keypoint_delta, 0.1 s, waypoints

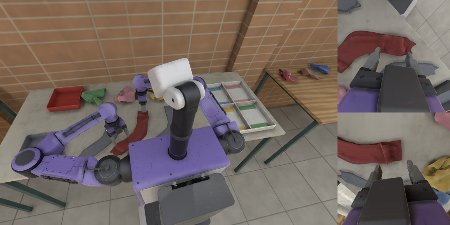R -145 777 718, 1 100 0, -13 0 99, 72. L -251 779 468, 12 98 -13, -74 0 -67, 72. Base. Camera 1667, 2 76 65, 100 -3 0

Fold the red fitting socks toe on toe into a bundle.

R510497500499500499498500499 L497508495504500506491501494 B500500500
